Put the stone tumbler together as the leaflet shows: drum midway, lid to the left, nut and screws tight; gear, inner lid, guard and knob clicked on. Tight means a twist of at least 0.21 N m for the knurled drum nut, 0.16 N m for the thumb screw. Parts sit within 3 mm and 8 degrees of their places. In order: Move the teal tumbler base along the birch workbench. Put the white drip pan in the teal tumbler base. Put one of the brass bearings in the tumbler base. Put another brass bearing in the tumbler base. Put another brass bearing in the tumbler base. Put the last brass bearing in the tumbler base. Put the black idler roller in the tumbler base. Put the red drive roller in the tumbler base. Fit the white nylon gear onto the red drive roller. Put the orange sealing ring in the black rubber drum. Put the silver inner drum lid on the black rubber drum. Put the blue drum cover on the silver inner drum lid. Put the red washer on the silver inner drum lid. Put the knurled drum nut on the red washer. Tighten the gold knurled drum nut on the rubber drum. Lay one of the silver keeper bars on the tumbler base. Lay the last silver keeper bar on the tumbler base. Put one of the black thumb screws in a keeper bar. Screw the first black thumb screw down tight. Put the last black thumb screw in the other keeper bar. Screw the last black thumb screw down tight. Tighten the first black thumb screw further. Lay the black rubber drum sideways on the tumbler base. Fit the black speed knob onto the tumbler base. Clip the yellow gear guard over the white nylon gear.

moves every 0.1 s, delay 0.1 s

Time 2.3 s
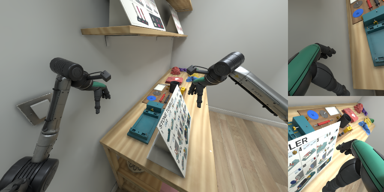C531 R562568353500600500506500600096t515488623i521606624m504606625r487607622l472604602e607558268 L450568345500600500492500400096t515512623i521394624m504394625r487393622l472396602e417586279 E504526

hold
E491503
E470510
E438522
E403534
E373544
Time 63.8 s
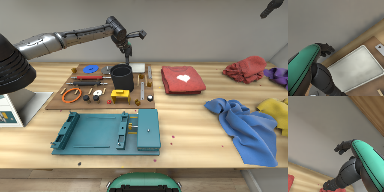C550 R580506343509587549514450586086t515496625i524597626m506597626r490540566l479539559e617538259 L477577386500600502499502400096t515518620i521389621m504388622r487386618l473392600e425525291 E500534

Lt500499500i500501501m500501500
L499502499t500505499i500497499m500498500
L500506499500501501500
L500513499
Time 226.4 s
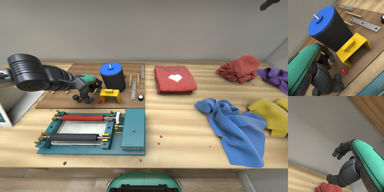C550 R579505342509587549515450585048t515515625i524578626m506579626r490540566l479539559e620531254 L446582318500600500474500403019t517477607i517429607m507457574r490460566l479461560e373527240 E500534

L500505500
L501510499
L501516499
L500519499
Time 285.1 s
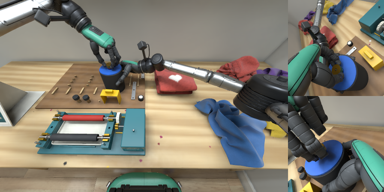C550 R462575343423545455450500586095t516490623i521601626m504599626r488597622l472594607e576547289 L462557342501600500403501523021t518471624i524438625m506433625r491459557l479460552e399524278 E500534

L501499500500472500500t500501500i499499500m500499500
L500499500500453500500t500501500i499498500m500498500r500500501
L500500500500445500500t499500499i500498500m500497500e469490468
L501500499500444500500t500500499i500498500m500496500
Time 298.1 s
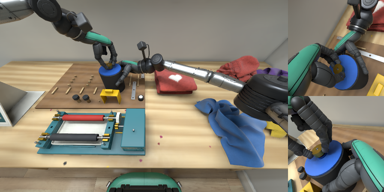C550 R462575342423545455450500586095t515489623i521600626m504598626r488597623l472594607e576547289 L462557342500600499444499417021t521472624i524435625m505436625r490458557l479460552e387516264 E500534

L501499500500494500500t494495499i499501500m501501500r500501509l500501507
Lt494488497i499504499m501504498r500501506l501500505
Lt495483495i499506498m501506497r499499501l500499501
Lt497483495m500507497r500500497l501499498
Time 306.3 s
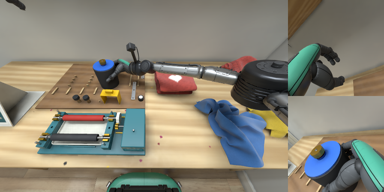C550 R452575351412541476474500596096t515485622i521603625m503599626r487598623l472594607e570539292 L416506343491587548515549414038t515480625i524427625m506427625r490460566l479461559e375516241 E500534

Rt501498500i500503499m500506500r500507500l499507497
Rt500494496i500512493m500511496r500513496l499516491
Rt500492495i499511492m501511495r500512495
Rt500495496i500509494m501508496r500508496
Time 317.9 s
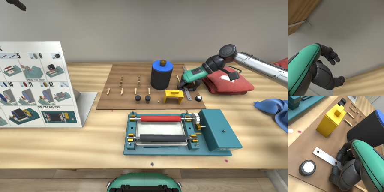C550 R553594337500600500400500499005t518532605i518562606m507543571r490540564l479539557e612543265 L416506344491587548515549414038t515480625i524427625m506427625r490460566l479461559e375515240 E500534

Rm500500497r500500497l500500498
R501503500m500500497r500500497l500500498
R501501500
R501498500t500502499m500500497r500501497l500501498e500495501
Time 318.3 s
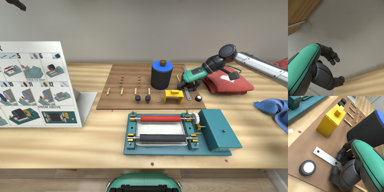C550 R553594337500600500400500499005t518532606i518562607m507543568r490540560l479539554e612543265 L416506344491587548515549414038t515480625i524427625m506427625r490460566l479461559e375515240 E500534

R501494500t500503499i501496499m500500497
R501487499
R500478499i501495499m500501498r499501499l500501499
R500475499
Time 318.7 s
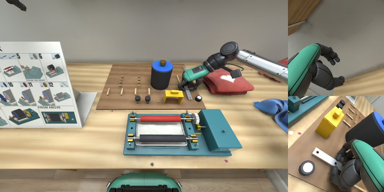C550 R554589337500600500400500499005t518532606i518561608m507544564r490541558l479541552e612540264 L416506344491587548514549414038t515480625i524427625m506427625r490460566l479461559e375515240 E500534

R500479500
R500487500499500500500t500504498r500502499
R500493500
hold
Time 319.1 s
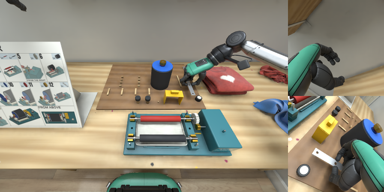C550 R554583337500600500400500499006t518532606i518561608m507544563r490543557l478541552e612539265 L416506344491587548515549414038t515480625i524427625m506427625r490460566l479461559e375515240 E500534

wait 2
R500500500
R499499499
R494493493
R487485485
R479475476
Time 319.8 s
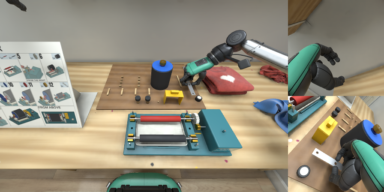C550 R553582336500600499400500499006t518532606i518561608m507544563r490543557l478541552e613538264 L416506344491587548515549414038t515480625i524427625m506427625r490460566l479461559e375515240 E500534

R473467469
R470463466499500501500e506487493
R470465465
R467469466
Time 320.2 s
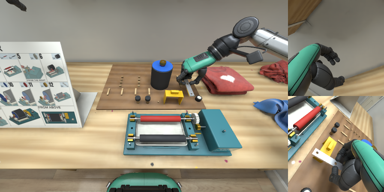C550 R543570325500600500400500499006t518532606i518561608m507544563r490543557l478541552e615535261 L416506344491587548515549414038t515480625i524427625m506427625r490460566l479461559e375515240 E500534

R464474467499500501500
R458484469
R453493471498501501500e490495514
R450499471e486494518
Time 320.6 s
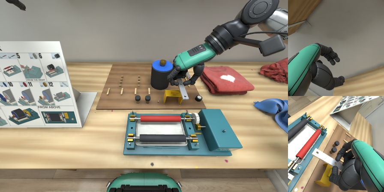C550 R526559310500600499400500499006t518532606i518561608m507544563r490543557l478541552e613531264 L416506344491587548515549414038t515480625i524427625m506427625r490460566l479461559e375515240 E500534

R450502471t500503499i500495497
R452507470499500502500
R454512468
R456517467
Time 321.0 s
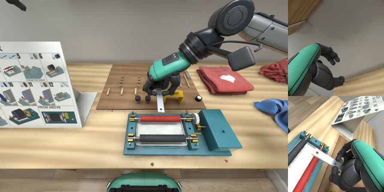C550 R508561299499600497400499500006t518532607i518561608m507544563r490543557l478541552e608530270 L416506344491587548515549414038t515480625i524427625m506427625r490460566l479461559e375515240 E500534

R459520467499501501500e479500519
R465523472e480501517
R473524478e484505513
R485523488500500501500e491508507
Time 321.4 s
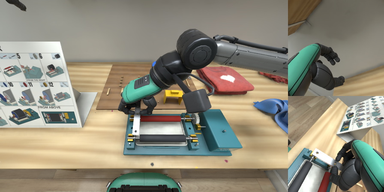C550 R492568286498600496400498501006t518532607i518561608m507544563r490543557l478541552e600530278 L416506344491587548515549414038t515480625i524427625m506427625r490460566l479461559e375515240 E500534

R495518496
R500511500
hold
hold
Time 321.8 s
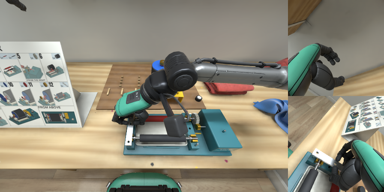C550 R488576283497600496400497501006t518532607i518561608m507544563r490543557l478541552e597533280 L416506344491587548515549414038t515480625i524427625m506427625r490460566l479461559e375515240 E500534

hold
R500500499499499500500
R501501499498499499500
R500502499498499498500
R500502499498499498500
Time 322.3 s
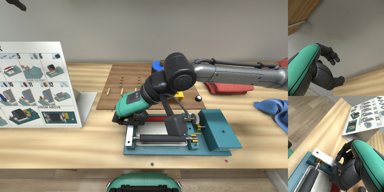C550 R488576283498600494400498500006t518532607i518561608m507544563r490543557l478541552e597534280 L416506344491587548515549414038t515480625i524427625m506427625r490460566l479461559e375515240 E500534

R500500499499499499500
hold
hold
R500500500
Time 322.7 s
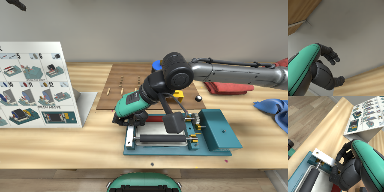C550 R488577283499600493400499499006t518532607i518561608m507544563r490543557l478541552e596534281 L416506344491587548515549414038t515480625i524427625m506427625r490460566l479461559e375515240 E500534

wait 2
R500501500
R500502500
R500503500
R500503500
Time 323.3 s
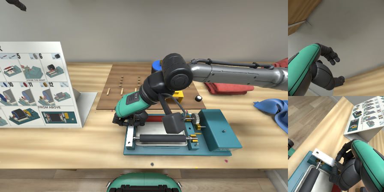C550 R488578283500600493400499499006t518532607i518561608m507544563r490543557l478541552e596534281 L416506344491587548515549414038t515480625i524427625m506427625r490460566l479461559e375515240 E500534

R500503500
R500502500501500500500
hold
hold
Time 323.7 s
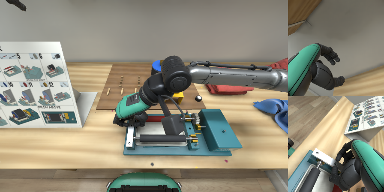C550 R488579283500600494400500499006t518532607i518561608m507544563r490543557l478541552e596535281 L416506344491587548515549414038t515480625i524427625m506427625r490460566l479461559e375515240 E500534

hold
hold
hold
R500499500
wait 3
R500501500
R500502499
R500503499
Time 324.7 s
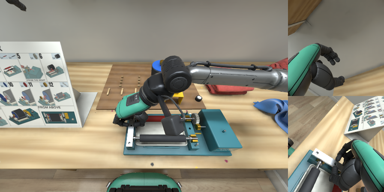C550 R488579283500600494400500499006t518532607i518561608m507544563r490543557l478541552e596535281 L416506344491587548515549414038t515480625i524427625m506427625r490460566l479461559e375515240 E500534

R500502500
R500501500
hold
hold
R499500500t500502499i500498499
